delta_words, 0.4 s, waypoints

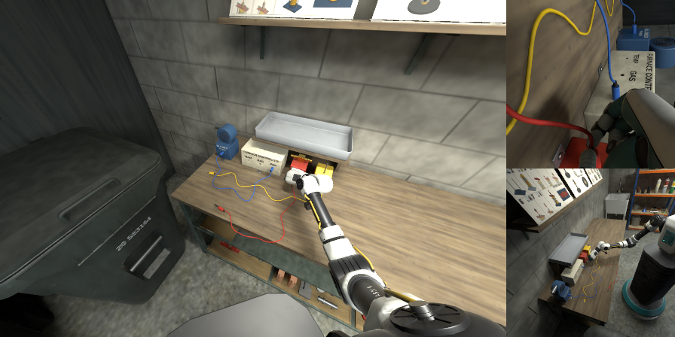R 216 633 598, 26 70 67, -93 0 37, 0, tips 19 36 105, 19 53 107, 6 44 64, -10 41 57, -22 41 52. Base. Camera 676, 1 68 73, 100 -1 0

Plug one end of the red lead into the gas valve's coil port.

R right 9 up 4 away 15 tipaway 1t499511494i502490493m500501498r500502499l500500500 B500500500
